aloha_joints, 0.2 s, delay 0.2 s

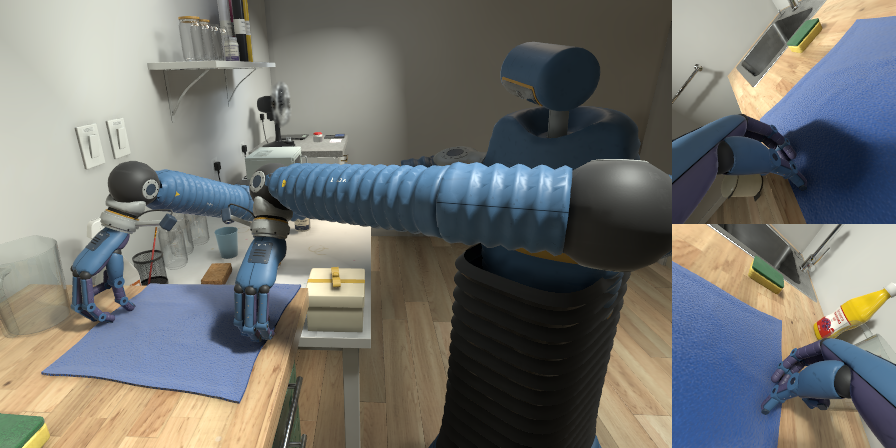R joints 83 46 -52 82 -115 81 -165, 910 -391 178, -6 -1 -100, 98 20 -6, 25, tips 15 21 144, 24 61 142, 6 61 142, -9 31 71. L joints 115 6 -98 89 77 -100 118, 737 -168 177, -6 -5 -100, -78 -62 8, 25, tips 15 -21 144, 23 -61 142, 6 -62 141, -10 -63 137. Torso joints 222. Camera 1016 381 585, -60 -72 -36, -76 65 -3
[2.010, 0.101, -1.712, 1.549, 1.344, -1.739, 2.067, 0.22, 0.015, -0.021, 0.144, 0.023, -0.061, 0.142, 0.006, -0.062, 0.141, -0.010, -0.063, 0.137, 1.456, 0.802, -0.913, 1.424, -2.015, 1.420, -2.871, 0.21, 0.015, 0.021, 0.144, 0.024, 0.061, 0.142, 0.006, 0.061, 0.142, -0.009, 0.031, 0.071, 0.222]

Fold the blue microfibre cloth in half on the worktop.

[2.004, 0.098, -1.716, 1.546, 1.341, -1.737, 2.067, 0.22, 0.014, -0.023, 0.144, 0.023, -0.061, 0.143, 0.007, -0.060, 0.143, -0.010, -0.061, 0.137, 1.451, 0.801, -0.916, 1.421, -2.017, 1.414, -2.873, 0.22, 0.015, 0.022, 0.144, 0.024, 0.061, 0.143, 0.007, 0.060, 0.143, -0.009, 0.031, 0.071, 0.221]
